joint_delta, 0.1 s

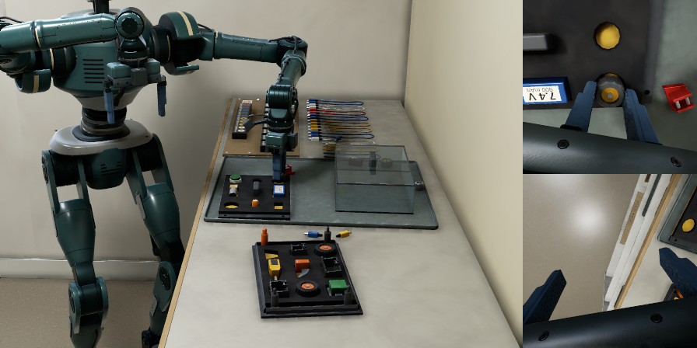R joints 111 22 -92 87 -71 97 -114, 465 -65 268, 0 0 -100, 0 100 0, 110. L joints 78 65 -89 104 83 -81 84, 438 328 43, 0 -1 -100, -71 71 -1, 32. Torso joints 354. Base. Camera 2047 -583 772, -82 44 -37, 47 88 0

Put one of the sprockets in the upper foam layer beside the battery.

L492498498497494509500468 B500500500
